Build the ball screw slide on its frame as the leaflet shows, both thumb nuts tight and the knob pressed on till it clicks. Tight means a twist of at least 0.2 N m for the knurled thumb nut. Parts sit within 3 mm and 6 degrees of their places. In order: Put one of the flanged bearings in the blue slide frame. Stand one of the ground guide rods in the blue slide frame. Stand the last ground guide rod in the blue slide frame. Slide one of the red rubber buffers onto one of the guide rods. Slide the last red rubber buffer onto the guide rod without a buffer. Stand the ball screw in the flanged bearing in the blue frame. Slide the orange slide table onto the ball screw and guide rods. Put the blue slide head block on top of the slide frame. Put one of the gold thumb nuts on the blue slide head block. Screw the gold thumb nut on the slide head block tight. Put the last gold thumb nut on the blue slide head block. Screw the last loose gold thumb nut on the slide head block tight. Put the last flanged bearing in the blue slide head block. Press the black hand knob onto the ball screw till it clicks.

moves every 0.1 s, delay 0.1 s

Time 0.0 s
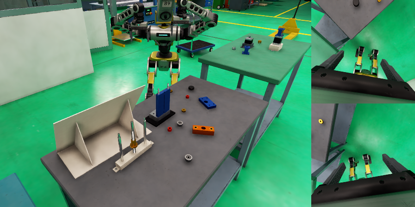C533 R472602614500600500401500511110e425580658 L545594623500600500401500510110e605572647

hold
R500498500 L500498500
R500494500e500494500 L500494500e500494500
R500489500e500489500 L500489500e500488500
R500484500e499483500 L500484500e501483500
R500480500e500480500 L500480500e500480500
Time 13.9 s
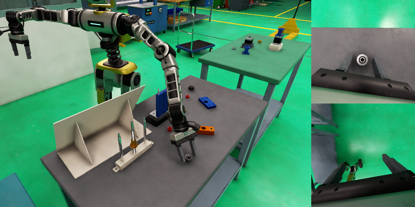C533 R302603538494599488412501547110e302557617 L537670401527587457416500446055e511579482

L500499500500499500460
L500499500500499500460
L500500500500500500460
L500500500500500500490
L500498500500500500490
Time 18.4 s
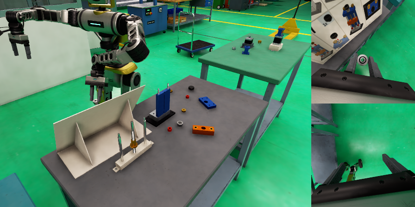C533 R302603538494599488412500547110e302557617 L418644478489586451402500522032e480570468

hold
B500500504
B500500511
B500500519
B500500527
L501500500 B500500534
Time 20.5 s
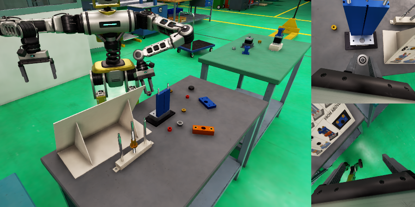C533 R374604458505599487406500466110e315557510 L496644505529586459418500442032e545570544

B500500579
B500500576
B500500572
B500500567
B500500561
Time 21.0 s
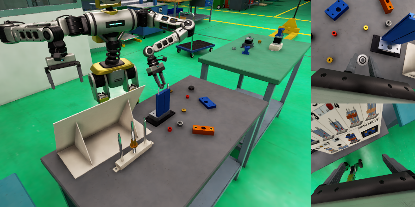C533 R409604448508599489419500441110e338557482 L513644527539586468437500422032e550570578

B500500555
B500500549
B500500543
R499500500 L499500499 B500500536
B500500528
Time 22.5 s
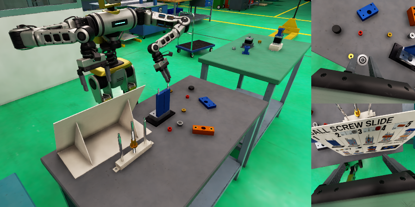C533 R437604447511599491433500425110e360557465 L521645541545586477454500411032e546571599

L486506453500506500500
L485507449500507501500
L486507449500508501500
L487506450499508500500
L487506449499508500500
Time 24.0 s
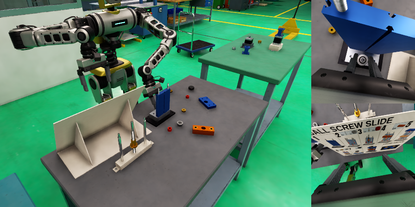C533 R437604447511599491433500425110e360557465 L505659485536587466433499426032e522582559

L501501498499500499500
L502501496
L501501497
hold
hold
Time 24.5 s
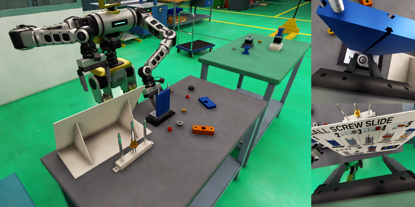C533 R437604447511599491433501425110e360557465 L506659484537586466433499426032e521582559

hold
L500500500
L499501500
L499504499500501500500
L499507499
L500505500
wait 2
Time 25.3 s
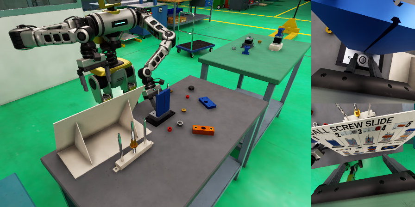C533 R437604447511599491433501425110e360557465 L506662484537586465432499427032e520584558

L499503500
L499505500
L499504500
hold
hold
R500500500500500500460 L499502500501500500523
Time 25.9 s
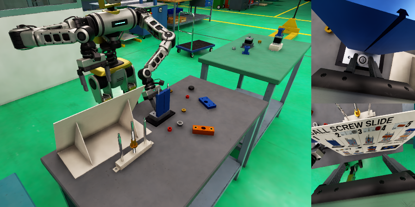C533 R437604447511599491433500425110e360557465 L505663484537586465432499427032e520584558

R500500500500500500460
R500500500500500500460
R500500500500500500461
hold
hold
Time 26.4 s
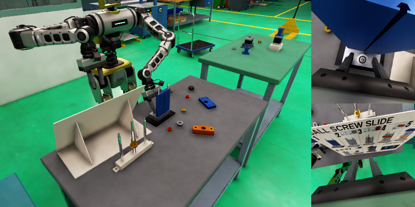C533 R437604447511599491433500425035e360557465 L505663484537586466432500427055e519584558

R506499495500503500500 L500494501
R516496488499509499500 L500484505
R529493479498519498500 L505476514500500501500
R540491470497529498500 L512472526501500502500
R545491467496535498500 L519473536503499503500
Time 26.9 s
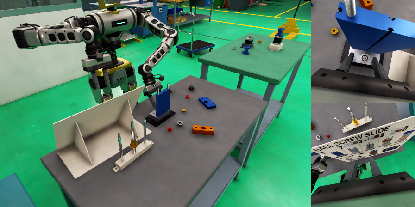C533 R448601439509599486416500445035e372553460 L507654490536587466432499427055e527578563

R546494468495538498500e554484486 L522475541503499503500
R544500471494540498500e556487490 L523477544504499503500
R544505474493540499500 L524477544504500504500
R542516480494540500500 L525477544504500504500
R540527486494540501500 L525478545504499504500
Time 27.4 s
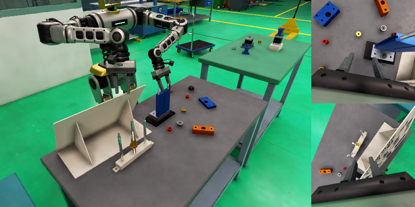C533 R471603424496597474401500515035e403549455 L519641513530591471432499426055e542567584

R536537490494538502500 L525478546505499504500
R533545492495536502500 L526477545505500504500
R524545496496529501500 L526477545504500505500
R513537499497518501500 L526478545504499505500
R504523500498509500500 L525478545505499504500
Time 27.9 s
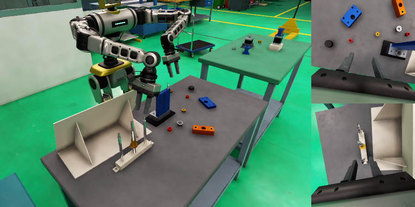C533 R486623421478594475425500566035e432560461 L533629537523595478433499426055e548558613

R500510500 L524477545505500504500
L524477544504500504500
L524478543504499504500
R500500500 L525478543504499504500
L526477544504500504500
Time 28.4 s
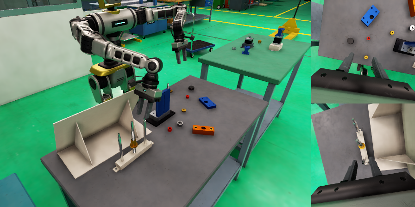C533 R486626421477594475426500568035e433561462 L546617560516598485434500425055e542555640

L525476545504500504500
L525475544503500503500
L522478538503500502500
L517485530
L511491518502499501500
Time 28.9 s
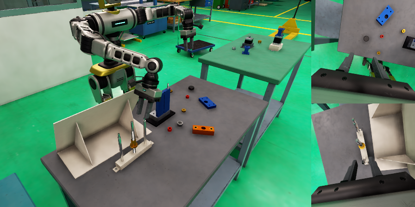C533 R486626421477594475426501568035e433561462 L558605581511599490433500426055e533556656

L505497508501499501500
hold
hold
hold
R502510500
R503520500
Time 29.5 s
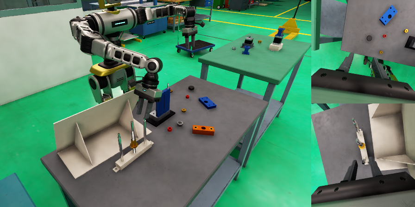C533 R486626421477594475426501568035e433562462 L559604583510599490434500425055e532557657

R502526500
R501525500
R500521500
R500516501
R500509501
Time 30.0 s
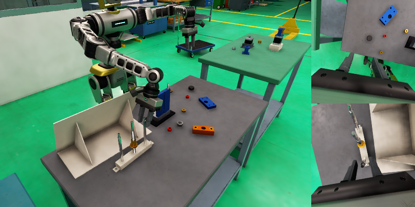C533 R487638421477594475426500568035e436568464 L559604583511599491434500425055e532557657

hold
hold
hold
R500500500500500500465
hold
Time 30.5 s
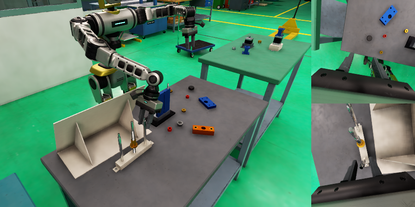C533 R487640422477594475426500568020e436569464 L559604583511599490434500425055e532557657

R500500500
hold
R500494500
R500485500
R503476502500499500500
R508471506500497500500
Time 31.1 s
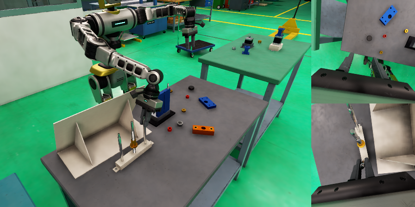C533 R487636421477594475426500567011e435566463 L559604583510599491434500425055e532557657

R513472510500495500500
R514479512500493501500
R511488510500494501500
R505494505
hold
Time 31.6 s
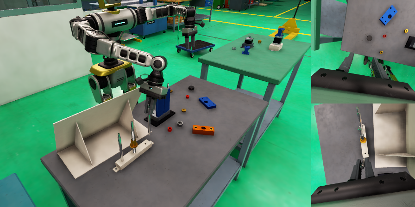C533 R492625426479594472420500560011e437561464 L559604583510599490434500425055e532557657

hold
hold
R506495509500496500500
R514490520500492500500
R523483533500487500500
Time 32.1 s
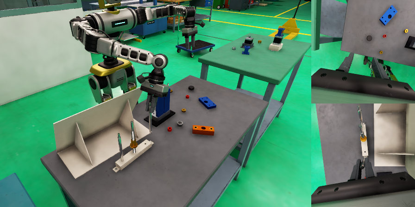C533 R495623430481594471417500556011e437559464 L559604583511599491434500425055e532557657

R528479541500482500500
R531478546500477500500
R532479546501474500500
R533482548501472500500
R534484549500472500500
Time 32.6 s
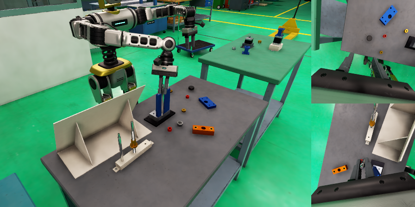C533 R512613454494594466401500516011e443553468 L559604583510599491434500425055e532557657

R532487550500471500500
R530490550501470500500
R526497552501470500500
R521503553500472499500
R506511547500475499500e504499504
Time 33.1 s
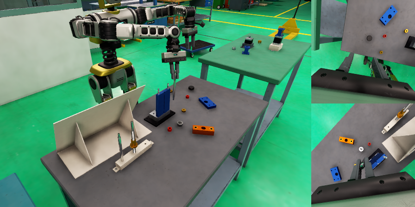C533 R527609481513594468407500463011e452551476 L559604583510599491434500425055e532557657

R491518536500478500500
R478523521500481500500
R470525510501483500500
R470526503501486501500
R475527500500488501500
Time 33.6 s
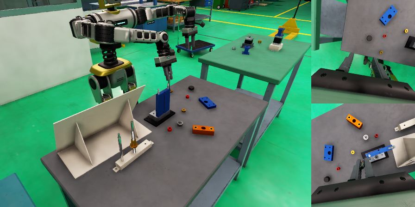C533 R516621492523594475426501433011e444554469 L559604583510599490434500425055e532557657

R485527499500491500500
R493525499500494500500
R498515499
hold
hold
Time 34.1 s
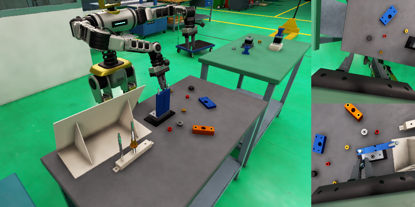C533 R512631492525594477432500426011e441559466 L559604583510599490434500425055e532557657

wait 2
R499500499
R499504499
R499508500
hold
R499503500
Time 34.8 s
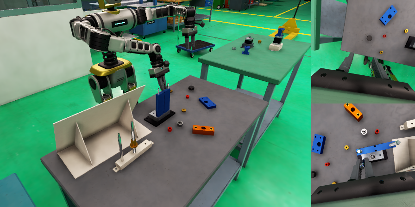C533 R512633492526594477432500426011e441560466 L559604583510599490434500425055e532557657

hold
hold
R500505500
R500510500
R500508501
R499503501
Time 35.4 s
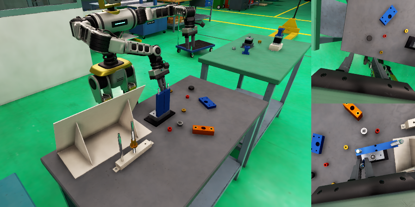C533 R512636492525594477432500426011e441561467 L559604583510599490434500425055e532557657

L500499500
hold
R500500500500500501524
hold
hold
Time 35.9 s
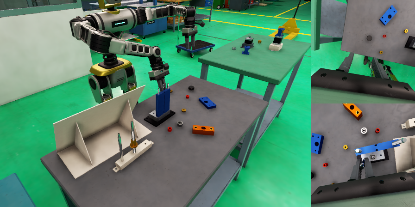C533 R512637492525594477432500427026e441561467 L559604583510599490434500425055e532557657

hold
R499500501
R493497506
R488492511
R491482509500503500500
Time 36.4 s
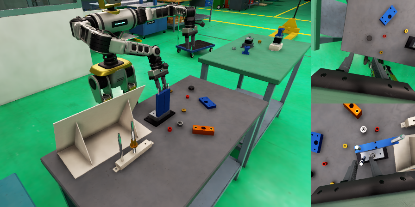C533 R509635494525594477432500426035e441560466 L559604583510599490434500425055e532557657

R496473503500506500500
R502468493500508500500
R506466482500509500500
R505466470500511500500
R502467461501513500500
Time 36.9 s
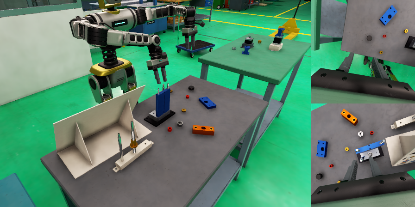C533 R510619488522594473422500438035e438552465 L559604583510599490434500425055e532557657

R497471454500515500500
R493476451500515500500
R489484451500516500500
R485489450500517500500
R482493451500518500500
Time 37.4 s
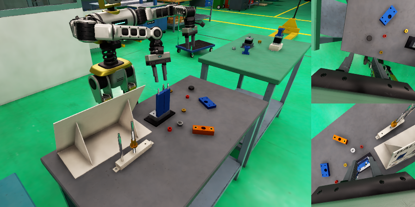C533 R505607463513594469407501463035e429548461 L559604583510599490434500425055e532557657

R480495451499518500500
R478498453499518500500
R476501454500517500500
R474503453500517501500e486499496
R473504453500518501500e488502496
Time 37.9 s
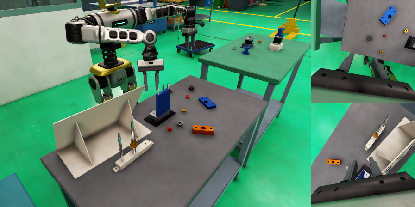C533 R493607437502594467400500494035e420549458 L559604583510599490434500425055e532557657

R473505455500518500500e488505496 L500500500
R471509457500517500500e489507496
R470512457499516500500e489507497
R470513458499515500500
R470515460499514500500
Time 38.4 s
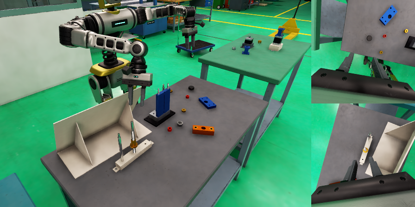C533 R477612414491594467403500526035e414552456 L559604583510599490434500425055e532557657

R469517461500514500500
R470520463500512500500
R474523468500510500500
R483524479499507500500
R493522490499504500500
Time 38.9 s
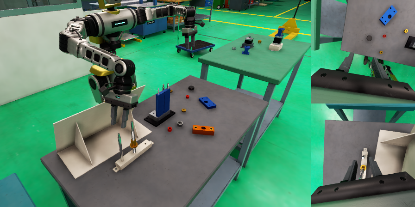C533 R463623396485594470411500545035e414559455 L559604583511599490434500425055e532557657

R498513497
hold
R500500500
hold
R501502500
R502509500
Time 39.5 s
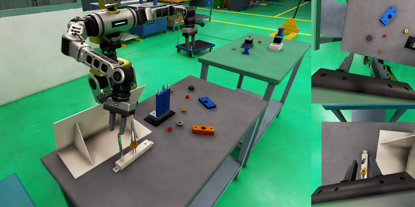C533 R462626395484594470411500546035e415561456 L559604583511599490434500425055e532557657

R504518500
R504525500
R503526500
R501522500
R501516500
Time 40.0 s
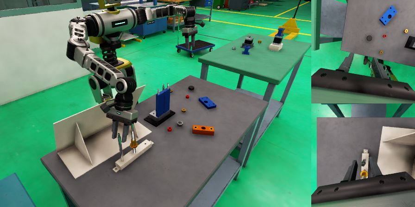C533 R464638395484594470411500546035e420567457 L559604583511599490434500425055e532557657

R500509500
hold
hold
hold
R500499500500500500465
hold
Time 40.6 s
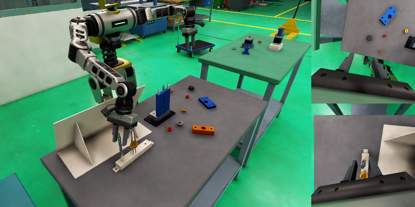C533 R464640395484594470411500546035e420569457 L559604583511599490434500425055e532557657

R500500500
hold
R501494499
R501483499
R505471500
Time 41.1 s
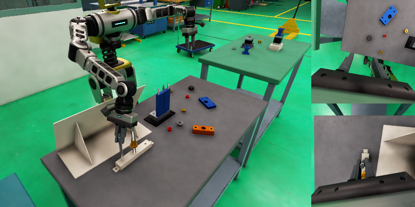C533 R464637395484594470411499546011e420567457 L559604583510599491434500425055e532557657

R512463502499499500500
R522462508500496500500
R534465514500491500500
R540470520500487500500
R541473526500485500500
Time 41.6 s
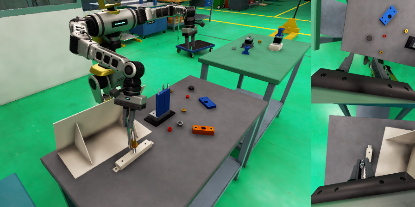C533 R478619401488594468406500535011e425559458 L559604583511599491434500425055e532557657

R536474532500484500500
R530474537500483500500
R522474540500483500500
R515474542500482500500e488480498
R510475543501482500500
